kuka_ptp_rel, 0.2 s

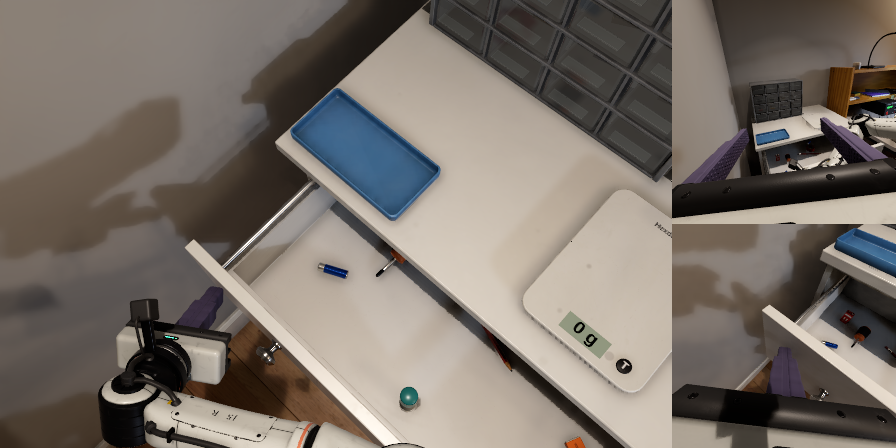R joints 57 48 -88 121 16 -81 -88, 503 -210 137, 67 -12 -73, -19 -98 -1, 0. L joints 40 -10 -18 137 -138 95 8, 401 -76 529, 46 -87 -17, -87 -48 10, 128. Torso joints 285. Camera 251 -444 1019, 38 6 -92, -1 -100 -7

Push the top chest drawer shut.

R: PTP_REL {A1 0.36, A2 0.72, A3 0.51, A4 -2.79, A5 -0.06, A6 2.05, A7 -0.58}
